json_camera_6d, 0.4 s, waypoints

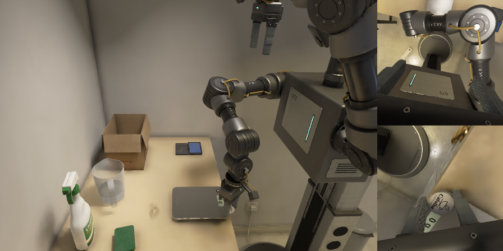R 155 307 852, -3 89 46, -68 32 -66, 42. L 217 -241 707, -3 88 47, -5 -47 88, 110. Camera 1623, 3 -88 -47
{"right": {"position": [0.155, 0.307, 0.852], "rotation": [0.735, 0.330, -0.592, -0.677, 0.321, -0.662], "gripper": 0.042}, "left": {"position": [0.217, -0.241, 0.707], "rotation": [-0.998, -0.002, -0.058, -0.051, -0.467, 0.883], "gripper": 0.110}}

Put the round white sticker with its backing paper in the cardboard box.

{"right": {"position": [0.063, 0.252, 0.866], "rotation": [0.482, 0.365, -0.797, -0.854, -0.008, -0.520], "gripper": 0.040}, "left": {"position": [0.217, -0.240, 0.707], "rotation": [-0.998, -0.001, -0.058, -0.051, -0.467, 0.883], "gripper": 0.110}}
